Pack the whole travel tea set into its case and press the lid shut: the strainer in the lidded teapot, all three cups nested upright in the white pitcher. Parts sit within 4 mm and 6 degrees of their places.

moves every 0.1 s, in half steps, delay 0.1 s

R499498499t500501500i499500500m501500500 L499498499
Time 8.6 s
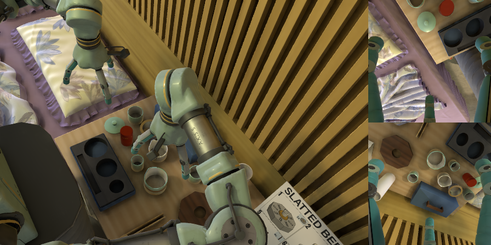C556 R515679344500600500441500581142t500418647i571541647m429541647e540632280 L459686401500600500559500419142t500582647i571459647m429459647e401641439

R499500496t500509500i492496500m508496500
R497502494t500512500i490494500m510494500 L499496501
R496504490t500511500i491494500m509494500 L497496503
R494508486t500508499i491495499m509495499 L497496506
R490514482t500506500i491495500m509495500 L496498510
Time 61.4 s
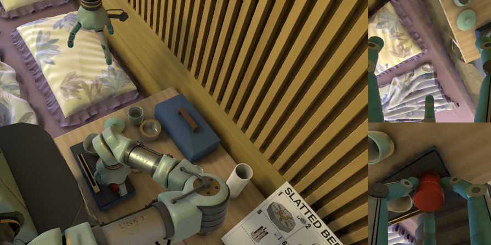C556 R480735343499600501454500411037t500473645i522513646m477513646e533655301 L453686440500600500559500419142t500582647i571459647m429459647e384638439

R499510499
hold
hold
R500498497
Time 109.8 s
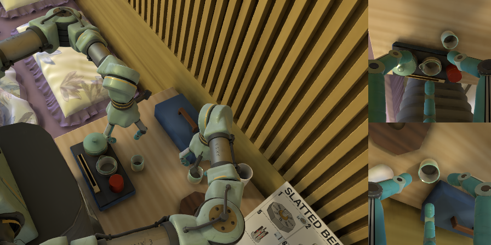C556 R543722359499600500441499581063t500460647i534520646m466519646e538655289 L485710376499600500598500479063t500540646i534481647m466481646e435658426

L542480549501476499500
L543480547500474500500
L546482544500474500500
L549484542500474500500
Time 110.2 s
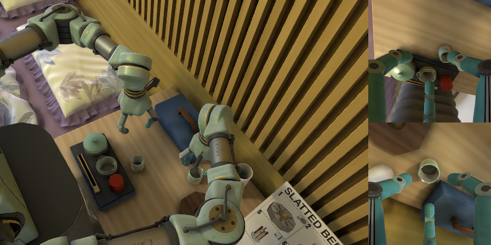C556 R543722359499600500441499581063t500460647i534520646m466519646e538655289 L492707385500600500600500492063t500540646i534481647m466481646e436656425

L552486539501474499500
L552486536501472499500
L553488534501472499500
R499500499 L552490533501472499500
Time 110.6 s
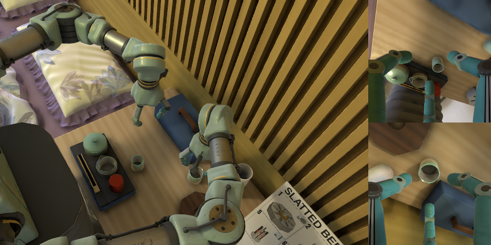C556 R544722359499600500441499581063t500460647i534520646m466519646e538655289 L501705391500600500600500507063t500540646i534481647m466481646e439654423

R497504500 L552492530500472500500
R497512500 L553494529500470500500
R497520500 L553494529501470499500
R496526499 L555494527501470499500
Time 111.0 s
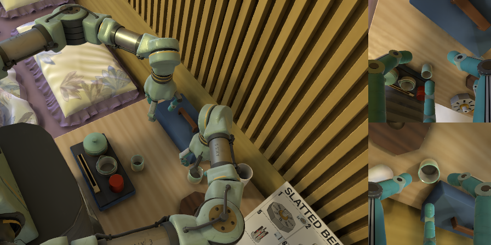C556 R543723359499600500441499581063t500460647i534520646m466519646e538655289 L508705396499600500598501521063t500540646i534481647m466481646e443653421

R496530499 L553494526501470499500
R497530500 L552496525501470499500
R497530500 L549498522501472499500
R497530500 L545498520501474499500
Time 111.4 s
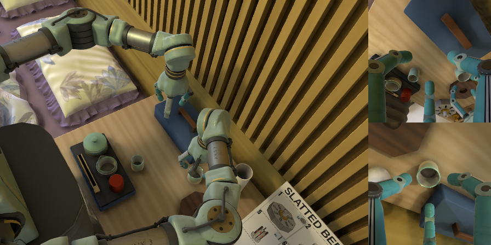C556 R543728360499600500441499581063t500460647i534520646m466519646e537659290 L519704401500600500592501539063t500540646i534481647m466481646e451651415

R496532499 L541496519500476500500
R497532500 L535496516500480500500
R497530500 L531498514501482499500
R497530500 L525498512501486499500
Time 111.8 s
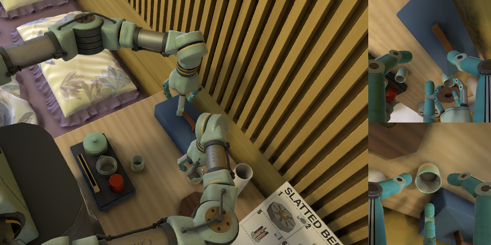C556 R543734360499600500441499581063t500460647i534520646m466519646e536663290 L526704404499600500586501551063t500540646i534481647m466481646e456650409

R499526499 L520498509501488499500
R499520499 L513496504
R499514499 L508498503500494500500
hold
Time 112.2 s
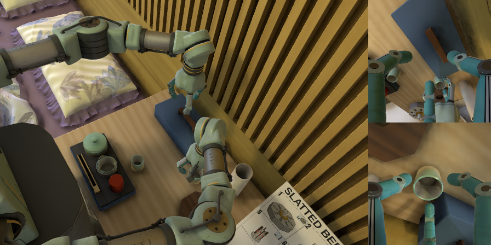C556 R543738360499600500441499581063t500460647i534520646m466519646e536665291 L530704406500600500583500556063t500540646i534481647m466481646e459649406

hold
L497498497
hold
hold
hold
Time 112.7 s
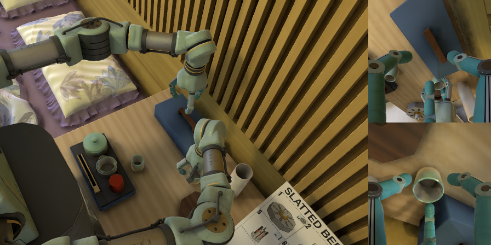C556 R543739360499600500441499581063t500460647i534520646m466519646e536665291 L530705406499600500582501557063t500540646i534481647m466481646e459649405

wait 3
R499498499t500506500i496498500m504498500
R501500499
Rt500506500i496498500m504498500
Rt500506500i496497500m504498500
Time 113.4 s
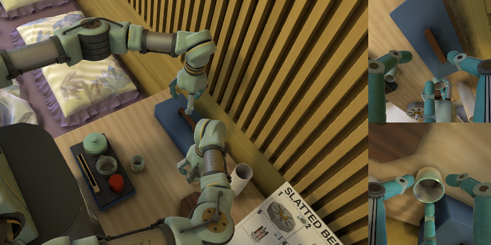C556 R544739360499600500441499581054t500466647i531518646m469518646e536666291 L530705406499600500582501557063t500540646i534481647m466481646e459649405

Rt500506500i496497500m504498500
Rt500506500i496498500m504498500
Rt500501499i500500501m504498500
Rt500505498i495497498m505497498
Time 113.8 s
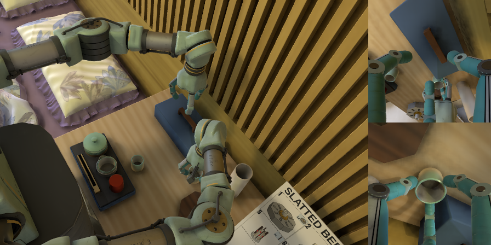C556 R544740360499600500441499581047t500470647i528517647m472516647e536666291 L530705406499600500582501557063t500540646i534481647m466481646e459649405

Rt500514495i483489493m516490494
Rt500523491i472483486m526485487
Rt500525489i470482484m528483485
Rm528484485
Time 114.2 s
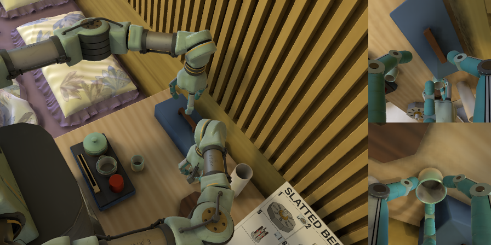C556 R544740360499600500441499581043t500472646i527516646m474515646e536666291 L530705406499600500582501557063t500540646i534481647m466481646e459649405

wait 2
R497492497
R497488497
R499480499
R499474499500498500500
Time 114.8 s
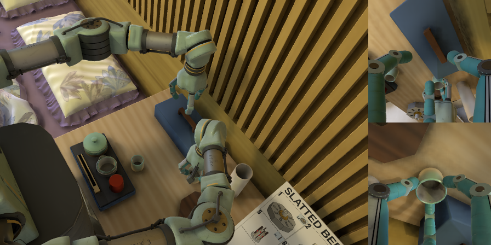C556 R544739360499600500441499581043t500473646i527516646m474515646e536665290 L530705406499600500582501557063t500540646i534481647m466481646e459649405

R499464499
R497456500500496500500
R496446499
R494436500500494500500
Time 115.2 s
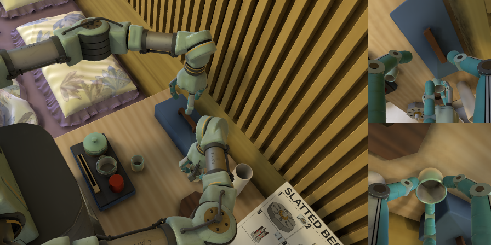C556 R544734360499600500440499580043t500473646i527516646m474515646e537661290 L530705406499600500582501557063t500540646i534481647m466481646e459649405

R487430501500490500500
R480426503500484500500
R466436502500476500500
R453448504500470500500
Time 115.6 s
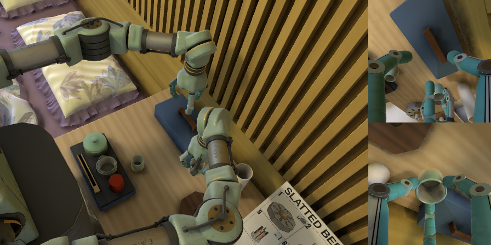C556 R542723360499600500435499576043t500473646i527516646m474515646e538654289 L530705406499600500582501557063t500540646i534481647m466481646e459649405

R442466504500464500500
R436480506500462500500
R433488506500460500500
R432492508500460500500
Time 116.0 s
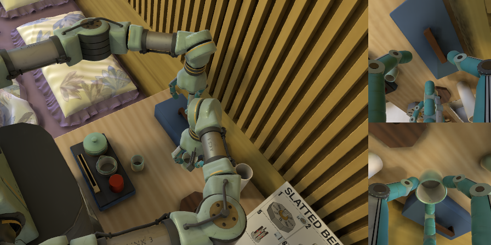C556 R533718361499600500422499562043t500473646i527516646m474515646e538651291 L530705406499600500582501557063t500540646i534481647m466481646e459649405

R429494508500460500500
R429496508500460500500
R429496508500460500500
R429496511500460500500
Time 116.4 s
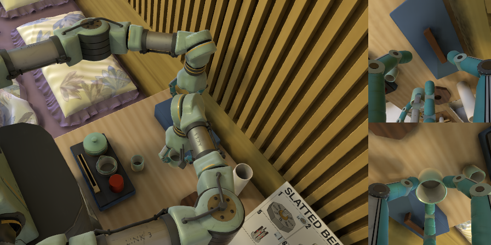C556 R524717362499600500411499546043t500473646i527516646m474515646e537650293 L530705406499600500582501557063t500540646i534481647m466481646e459649405

R429496511500458500500
R432498511500458500500
R432498508500460500500
R433498506500460500500
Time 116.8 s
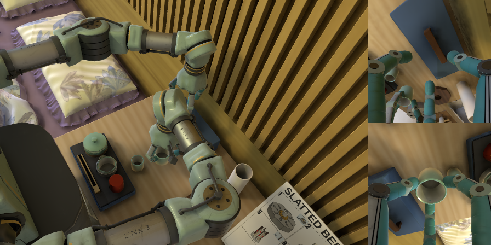C556 R511717364500600500402500521043t500473646i527516646m474515646e535649299 L530705406499600500582501557063t500540646i534481647m466481646e459649405

R432494505500460500500
R432494505500460500500
R431492504500460500500
R429494499500460500500
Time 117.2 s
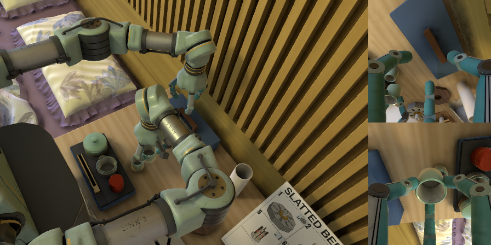C556 R501717365500600500400500499043t500473646i527516646m474515646e532648304 L530705406499600500582501557063t500540646i534481647m466481646e459649405

R429494496500462500500 L496498499
R429496494500462500500
R429496491500462500500
R429496488501462501500
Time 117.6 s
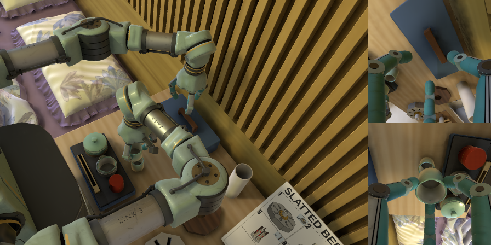C556 R491716365500600500402500480043t500473646i527516646m474515646e530648308 L530705406499600500582501557063t500540646i534481647m466481646e459649405

R429496482501464501500t500523490i471482484m528485485
R434498481499466501500
R438502480499468501500
R445506481500472500500
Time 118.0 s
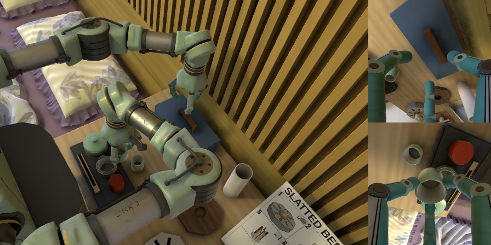C556 R478716362500600500409500458043t500472646i527516646m475515646e526647313 L530705406499600500582501557063t500540646i534481647m466481646e459649405

R455516483500478500500
R466526488500484500500
R479530493
R487530496
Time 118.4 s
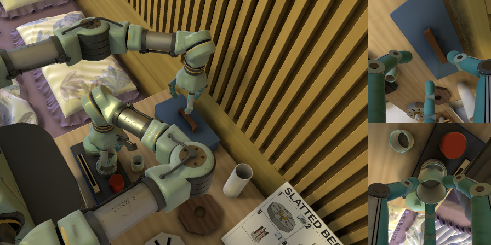C556 R471720360500600500415500447043t500472646i527516646m475515646e524650316 L530705406499600500582501557063t500540646i534481647m466481646e459649405

R494524497
R497516497
R500508497
hold
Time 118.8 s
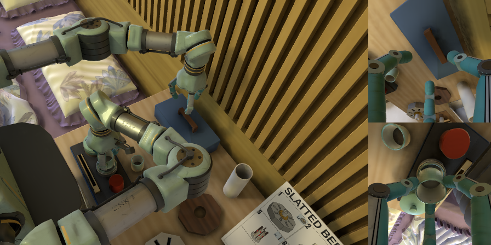C556 R470724360500600499416499446043t500472646i527516646m475515646e524652316 L530705406499600500582501557063t500540646i534481647m466481646e459649405

hold
hold
R497500497
hold
R497502497
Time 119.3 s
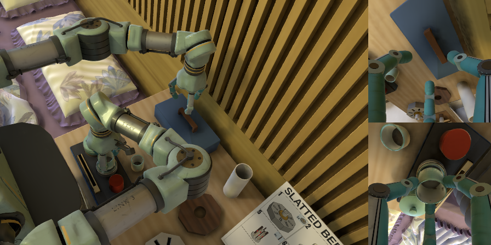C556 R470724360499600499416499446043t500472646i527516646m475515646e524653316 L530705406499600500582501557063t500540646i534481647m466481646e459649405

R497504497
R497504497
R496504499
hold
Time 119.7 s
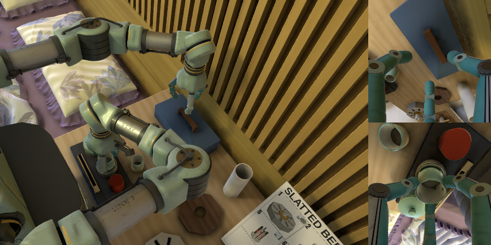C556 R470725360499600499416499446043t500472646i527516646m475515646e524653316 L530705406499600500582501557063t500540646i534481647m466481646e459649405

hold
hold
R499500496
R499502496
R499508496
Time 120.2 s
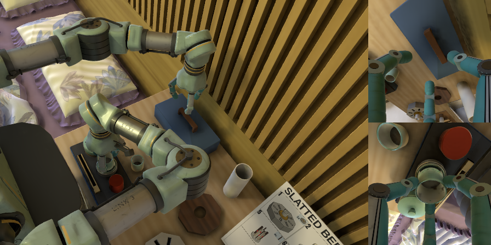C556 R470726360499600499416499446043t500472646i527516646m475515646e524654317 L530705406499600500582501557063t500540646i534481647m466481646e459649405

R500512497
R500514497
R500516497
R499516499
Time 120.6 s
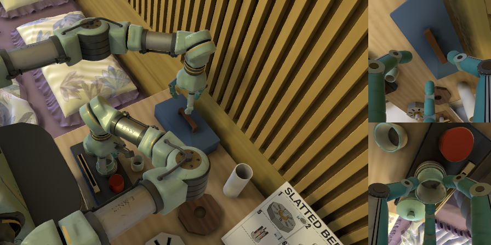C556 R470728359499600500416499446043t500472646i527516646m475515646e524655316 L530705406499600500582501557063t500540646i534481647m466481646e459649405

R499516499
R497516500
R499518499
R499518499
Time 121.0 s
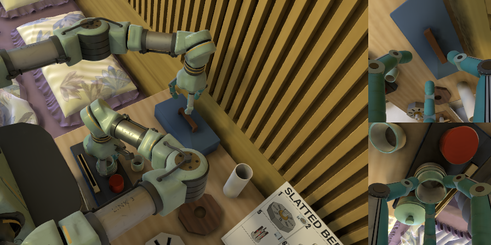C556 R470731360499600499416499446043t500472646i527516646m475515646e523658316 L530705406499600500582501557063t500540646i534481647m466481646e459649405

R499516499
R499512499
R499508499
hold
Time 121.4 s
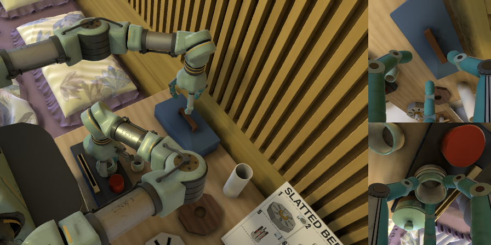C556 R470734360499600499416499446043t500472646i527516646m475515646e523659316 L530705406499600500582501557063t500540646i534481647m466481646e459649405

hold
Rt501517493i477487489m521487490
Rt500506498i492495497m508495497
Rt500499500i501500500m499500500
Rt500498500i502501500m498501500
